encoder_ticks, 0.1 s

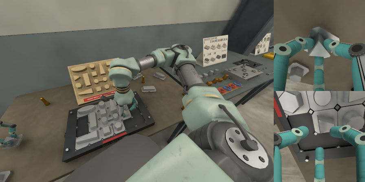R joints 98 41 -92 131 -117 108 -75, 368 -153 80, 0 0 -100, 65 -76 0, 42, tips 0 -29 146, 25 14 146, -25 15 146. L joints 96 52 -101 82 -117 101 -47, 550 374 33, 0 0 -100, 70 -72 0, 19, tips 0 17 146, 15 -9 146, -15 -10 146. Torso joints 324. Base. Camera 96 -44 493, 61 -40 -69, -55 -84 0
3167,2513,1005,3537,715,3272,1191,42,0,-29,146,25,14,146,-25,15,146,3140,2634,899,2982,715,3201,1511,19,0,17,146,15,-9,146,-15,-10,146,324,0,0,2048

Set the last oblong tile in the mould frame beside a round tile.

3158,2576,1011,3504,698,3295,1318,42,0,-29,147,25,15,147,-25,15,146,3173,2597,917,3077,709,3248,1631,4,0,-9,130,-16,9,122,17,10,120,324,0,0,2048
